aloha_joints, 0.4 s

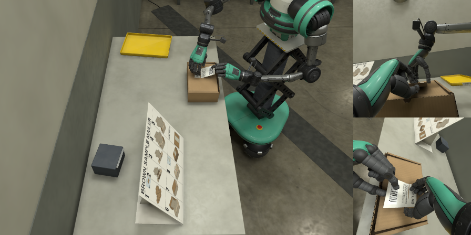R joints 72 18 -66 80 55 -75 22, 571 14 96, -14 -8 -99, 83 54 -16, 52, tips 15 13 125, 22 80 125, 4 80 125, -12 81 121, -27 83 109. L joints 0 18 -10 109 104 -24 -57, 518 69 115, 51 -76 -41, -60 3 -80, 13, tips 17 -27 124, 15 -66 125, 7 -44 74, -10 -40 66, -21 -39 60. Torso joints 292. Base. Camera 1288 1056 1208, -30 -56 -77, -88 48 0
[-0.003, 0.306, -0.166, 1.909, 1.815, -0.425, -0.990, 0.14, 0.017, -0.027, 0.124, 0.015, -0.066, 0.125, 0.007, -0.044, 0.074, -0.010, -0.040, 0.066, -0.021, -0.039, 0.060, 1.252, 0.319, -1.148, 1.399, 0.962, -1.316, 0.384, 0.54, 0.015, 0.013, 0.125, 0.022, 0.080, 0.125, 0.004, 0.080, 0.125, -0.012, 0.081, 0.121, -0.027, 0.083, 0.109, 0.292, 0.000, 0.000, 0.000]

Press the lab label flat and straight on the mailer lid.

[0.083, 0.606, -0.116, 1.936, 1.801, -0.556, -0.795, 0.24, 0.015, -0.018, 0.124, 0.015, -0.075, 0.125, 0.007, -0.044, 0.074, -0.010, -0.040, 0.067, -0.021, -0.039, 0.060, 1.260, 0.312, -1.147, 1.383, 0.969, -1.329, 0.377, 0.57, 0.015, 0.013, 0.125, 0.021, 0.084, 0.125, 0.004, 0.082, 0.126, -0.012, 0.081, 0.121, -0.028, 0.082, 0.109, 0.292, 0.000, 0.000, 0.000]
